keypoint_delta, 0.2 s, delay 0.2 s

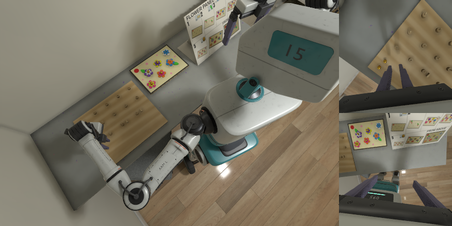R 277 557 546, 0 100 0, 90 0 43, 128. L -332 861 160, 0 100 0, 1 0 100, 26. Base. Camera 930, -2 94 35, 100 2 0

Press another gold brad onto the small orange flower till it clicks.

R500500500 L483523460493500498503500499
